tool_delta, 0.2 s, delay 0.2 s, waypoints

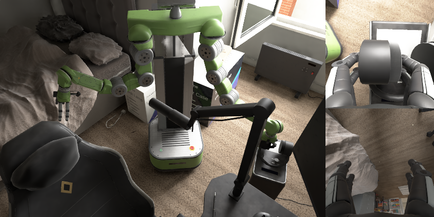R -631 988 963, -36 92 -16, 41 0 -91, 126, tips 18 -74 147, 18 74 147, -18 74 147, -18 -74 147. L 637 1336 949, 11 96 24, 92 -1 -39, 59, tips 18 38 146, 18 -37 146, -18 -37 146, -18 38 146. Camera 1879, -3 72 70, 100 4 0

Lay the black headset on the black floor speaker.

R500500500499501499500 L496500510499500500485t500474493i500538488m500538488r500462488
